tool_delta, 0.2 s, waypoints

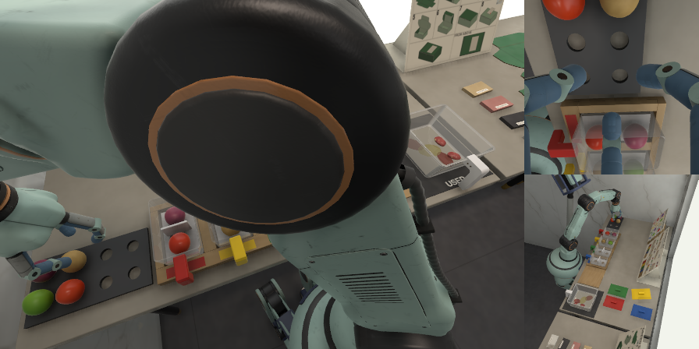R -331 414 121, 1 100 0, 22 0 97, 47, tips 0 -32 146, 27 16 147, -28 16 146. Base. Head -29 57. Camera 528, 0 84 54, 100 0 0

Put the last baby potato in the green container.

R546483510500501511499t500501500i500499500m500500500
